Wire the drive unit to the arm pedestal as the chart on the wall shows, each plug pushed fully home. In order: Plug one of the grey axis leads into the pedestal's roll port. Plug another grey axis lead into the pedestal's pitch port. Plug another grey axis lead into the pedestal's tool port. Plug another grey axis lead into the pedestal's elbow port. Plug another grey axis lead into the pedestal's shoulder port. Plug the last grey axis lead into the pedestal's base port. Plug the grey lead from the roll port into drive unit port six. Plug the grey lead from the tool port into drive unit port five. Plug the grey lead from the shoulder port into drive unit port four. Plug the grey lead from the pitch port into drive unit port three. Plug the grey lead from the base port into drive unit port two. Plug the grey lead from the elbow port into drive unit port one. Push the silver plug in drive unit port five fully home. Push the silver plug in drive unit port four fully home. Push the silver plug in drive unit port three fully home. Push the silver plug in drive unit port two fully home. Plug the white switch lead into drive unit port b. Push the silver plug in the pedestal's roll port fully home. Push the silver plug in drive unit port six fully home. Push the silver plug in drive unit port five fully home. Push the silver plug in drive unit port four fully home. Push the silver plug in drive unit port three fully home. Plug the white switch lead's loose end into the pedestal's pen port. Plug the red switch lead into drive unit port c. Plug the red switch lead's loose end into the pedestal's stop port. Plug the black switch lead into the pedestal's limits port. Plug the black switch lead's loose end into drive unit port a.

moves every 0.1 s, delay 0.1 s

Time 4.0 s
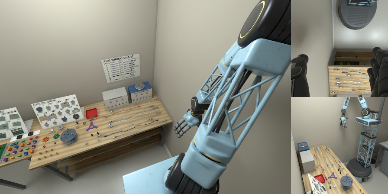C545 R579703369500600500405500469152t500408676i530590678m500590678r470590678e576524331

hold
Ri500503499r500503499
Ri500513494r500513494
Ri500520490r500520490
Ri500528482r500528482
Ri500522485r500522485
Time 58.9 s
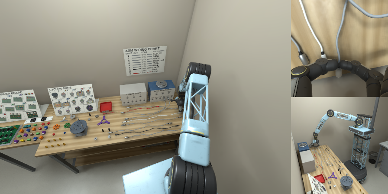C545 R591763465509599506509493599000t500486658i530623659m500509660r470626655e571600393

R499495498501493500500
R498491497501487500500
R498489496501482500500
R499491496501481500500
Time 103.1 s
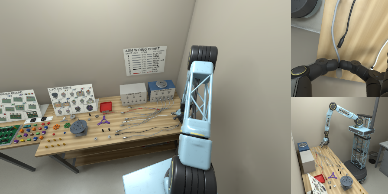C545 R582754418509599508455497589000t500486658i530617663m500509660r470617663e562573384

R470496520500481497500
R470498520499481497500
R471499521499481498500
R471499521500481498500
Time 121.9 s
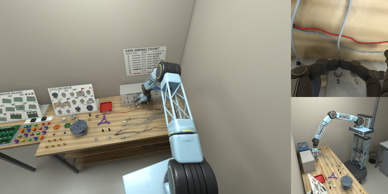C545 R498758480493598519402496481000t500487658i530612667m500509661r470612667e531601397

R499500500t500495500i500511492m500506499r500512491
Rt500492500i500511491m500510499r500512490
R500499500t500492501m500511501
Rt500492501m500507501
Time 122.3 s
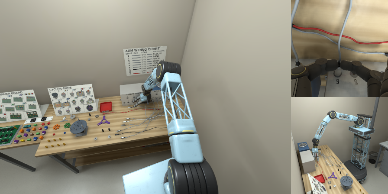C545 R497758480492598520402496480009t500482658i530622659m500515659r470622659e531600397

Rt500497500i500502498m500502500
hold
R500498499t500501500i500503497
R500493497
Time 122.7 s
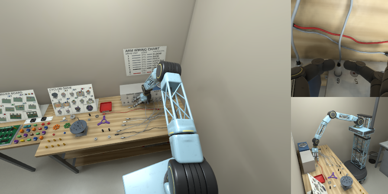C545 R498758480492598520402496480018t500478658i530622659m500519660r470624657e531600397

R501486493
R502480487
R501478480500501500500
R498481473500503500500
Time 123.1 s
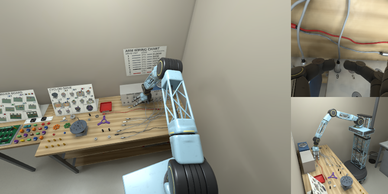C546 R498752476492598520402496480017t500479658i530622659m500519660r470624657e532595395

R496486472498507499500
R496491478496513499500
R495493483495517500500
R496494485495519500500
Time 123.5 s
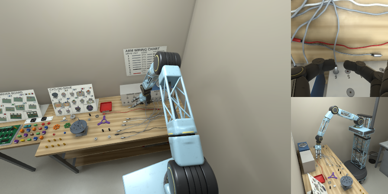C545 R497746465495598518400496497017t500479658i530622659m500519660r470624657e525583390

R495493485495519499500
R494494484495519499500e474492492
R493495484495519499500
R492494486496519500500
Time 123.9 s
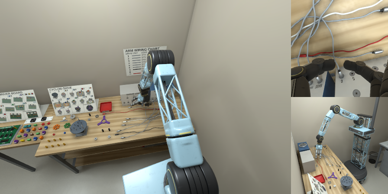C545 R495744460499599513402497520017t500479658i530622659m500519660r470624657e518580388

R491494487496519500500
R490496487495519499500
R487497487495519499500
R487498488495519499500
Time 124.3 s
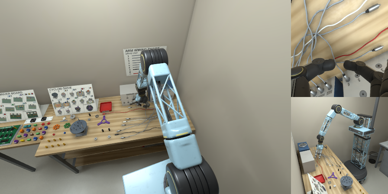C545 R490742453503600506413500549017t500479658i530622659m500519660r470624657e507577385

R487497489495519500500
R487498490495519500500
R486499491495518500500
R485500490495518500500
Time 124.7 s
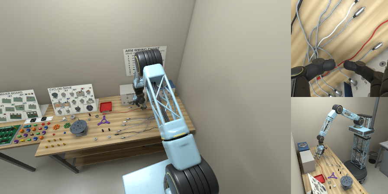C545 R485741449504600499429504571017t500479658i530622659m500519660r470624657e501578383

R485499491496519500500
R484499492496519500500
R484499493496519500500
R484500494495519499500
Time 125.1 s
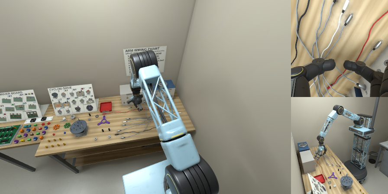C545 R479741446503600492451508587017t500479658i530622659m500519660r470624657e496580382

R484500495495519500500
R484500495495518500500
R484501495496518500500
R483501496496519500500
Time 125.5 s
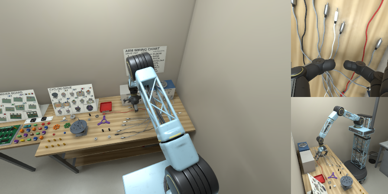C545 R473741443501599486473514595017t500479658i530622659m500519660r470624657e493582382

R483501497495519500500
R483501499495519500500
R483502500496519500500
R483502501496519500500
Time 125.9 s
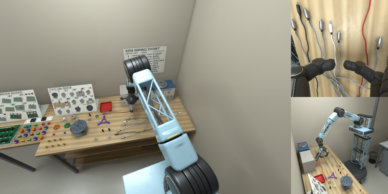C546 R465742442496598480503520598017t500479658i530622659m500519660r470624657e489587382

R483502502496519500500
R484503503496519500500
R484504503496519500500
R484503504496519501500
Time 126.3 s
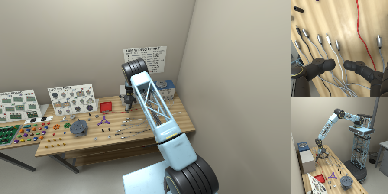C545 R458743443491597476529526592017t500479658i530622659m500519660r470624657e487591382

R484505504496518501500
R484507504496518500500
R483512506497514500500
R481520509
